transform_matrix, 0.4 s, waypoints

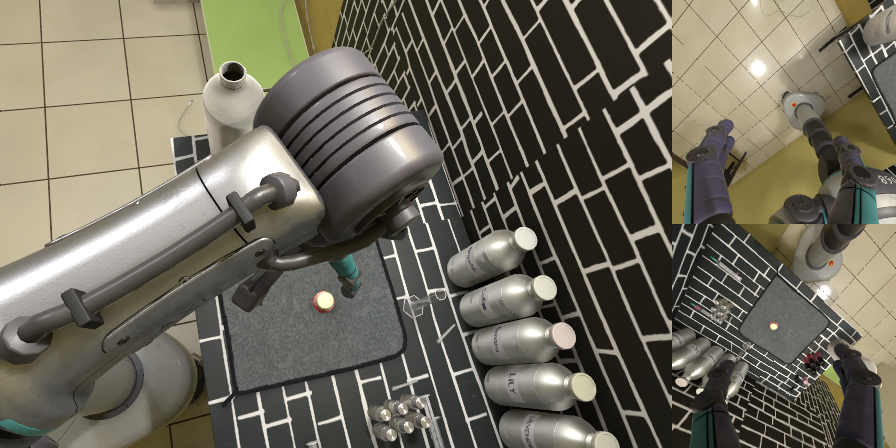R 290 -297 1215, 0 0 -100, 4 100 0, 81, tips 0 -46 96, 8 45 97, -8 45 97. L 293 252 1192, 1 -3 -100, 1 -100 3, 81, tips 0 47 96, 8 -46 97, -8 -46 97. Camera 192 -315 1545, 38 3 -92, 51 -84 19
right matrix: -0.999 0.041 -0.001 0.290 0.041 0.999 0.000 -0.297 0.001 0.000 -1.000 1.215; gripper: 0.081; thumb: 0.000 -0.046 0.096; index: 0.008 0.045 0.097; middle: -0.008 0.045 0.097
left matrix: 1.000 0.008 0.011 0.293 0.008 -0.999 -0.033 0.252 0.011 0.033 -0.999 1.192; gripper: 0.081; thumb: 0.000 0.047 0.096; index: 0.008 -0.046 0.097; middle: -0.008 -0.046 0.097

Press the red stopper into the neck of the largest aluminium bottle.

right matrix: -0.926 0.377 -0.001 0.305 0.377 0.926 0.000 -0.308 0.001 0.000 -1.000 1.149; gripper: 0.057; thumb: 0.000 -0.033 0.096; index: 0.008 0.035 0.097; middle: -0.008 0.035 0.097
left matrix: 0.991 0.080 0.109 0.298 0.110 -0.944 -0.312 0.190 0.078 0.321 -0.944 1.164; gripper: 0.057; thumb: 0.000 0.034 0.096; index: 0.008 -0.036 0.097; middle: -0.008 -0.036 0.097
